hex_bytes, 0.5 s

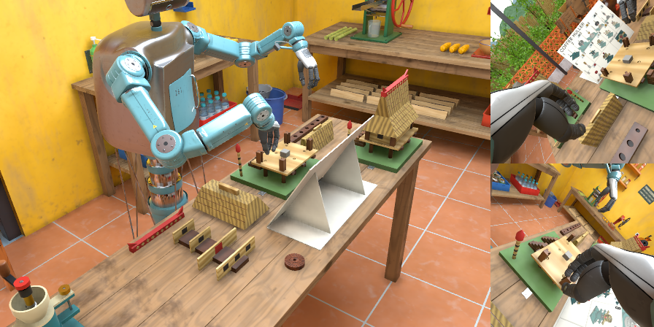R 45 697 1300, -1 100 2, 48 -1 88, 12, tips 16 35 123, 23 62 125, 6 62 125. L 219 624 1709, 0 100 0, -58 0 81, 27, tips 16 -26 124, 24 -68 126, 6 -68 125. Base. Camera 1641, -2 50 87, 100 5 0

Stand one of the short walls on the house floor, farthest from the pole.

9E83CD9148117FC357D088017CA81A80180480E801819810800800800800800800B6B800800800800800800800800800800800800
